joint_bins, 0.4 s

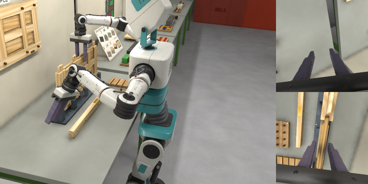R joints 113 25 -97 74 109 -98 139, 527 -144 273, 0 0 -100, 100 -1 0, 37. L joints 67 96 -53 126 74 -87 20, 402 485 214, 39 28 -88, 10 93 34, 47. Torso joints 395. Base. Camera -203 1496 939, 18 -88 -45, -97 -23 6

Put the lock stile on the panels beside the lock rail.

148 119 138 110 140 102 101 74 128 127 128 128 128 127 128 93 128 128 128 128
